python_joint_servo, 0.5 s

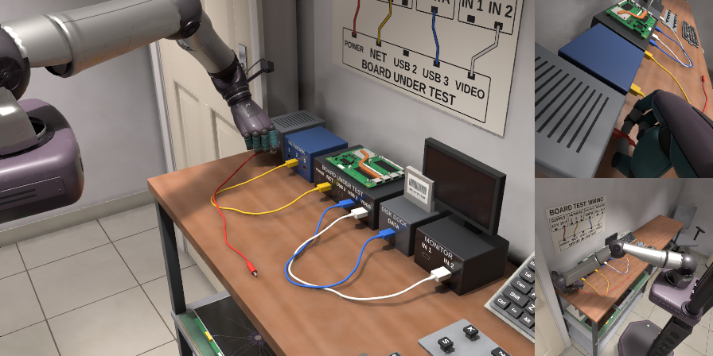R joints -24 89 37 43 106 -85 -26, 611 265 23, 15 0 -99, 2 -100 0, 0, tips 18 35 106, 19 54 108, 7 45 62, -10 43 56, -22 42 51. Torso joints 852. Base. Camera 45 -872 637, 39 79 -47, 88 -47 -5
arm.servo_j([-0.411, 1.554, 0.650, 0.754, 1.852, -1.485, -0.452])
arm.gripper.move(0.000)
arm.move_thumb(0.018, 0.035, 0.106)
arm.move_index(0.019, 0.054, 0.108)
arm.move_middle(0.007, 0.045, 0.062)
arm.move_ring(-0.010, 0.043, 0.056)
arm.move_little(-0.022, 0.042, 0.051)
torso.move(0.852)
base.move(0.000, 0.000, 0.000)

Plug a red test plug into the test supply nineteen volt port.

arm.servo_j([-0.433, 1.600, 0.655, 0.629, 1.864, -1.518, -0.503])
arm.move_thumb(0.020, 0.052, 0.096)
arm.move_index(0.022, 0.038, 0.095)
